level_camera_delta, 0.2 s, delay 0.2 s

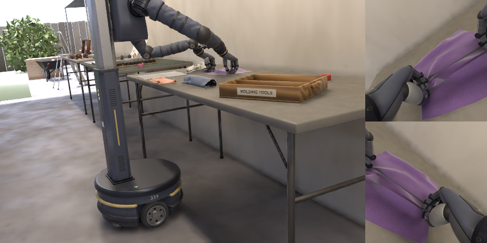R 276 272 2214, 1 100 7, 85 -4 53, 2, tips 16 42 122, 21 58 125, 4 59 124, -12 56 122, -28 57 110. L 169 272 2383, 7 100 -2, -85 5 -52, 0, tips 16 -43 121, 20 -58 124, 4 -58 124, -13 -55 122, -27 -57 109. Base. Camera 1086, -2 25 97, 100 8 0

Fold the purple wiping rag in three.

R498494497500501501498t500509497i500493498m500496500r500500500l500499500 L499494501499500501499t500493498i500506498m500503500r500501500l500500500 B500500500
